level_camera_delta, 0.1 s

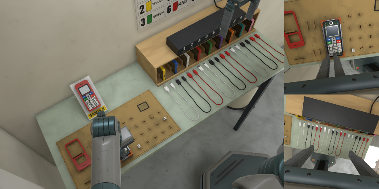R 305 629 679, 0 100 0, 80 0 60, 128. L -144 864 266, 0 100 0, 85 0 53, 13. Base. Camera 904, -6 85 53, 100 7 0

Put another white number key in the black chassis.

R500500500500500500500 L500500501500500500514 B500500500
